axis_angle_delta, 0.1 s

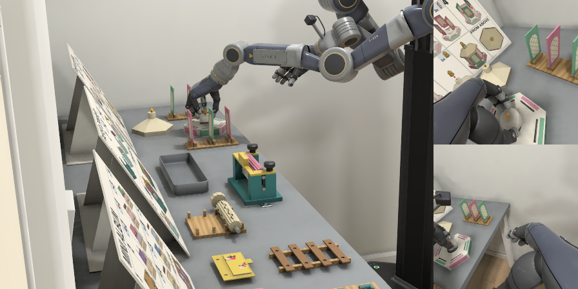R 262 -242 149, 67 -11 -74, -21 -98 -4, 96, tips 15 -12 123, 21 106 124, 4 106 125, -13 107 122, -28 104 102. L 480 -346 55, -12 -17 -98, -75 66 -2, 30, tips 15 -23 124, 23 -68 125, 6 -68 125, -10 -43 56, -22 -42 51. Base. Camera 1459 1535 630, -45 -84 -30, -87 48 -4

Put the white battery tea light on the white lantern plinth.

right position: 0.0 0.0 0.0
left position: 0.1 0.1 -0.1; gripper: 1.5; thumb: 0.1 -1.4 -0.3; index: -0.1 0.7 -0.2; middle: 0.0 0.7 -0.2; ring: 0.0 0.0 0.0; little: 0.0 0.0 0.0
base: 0.0 0.0 0.0
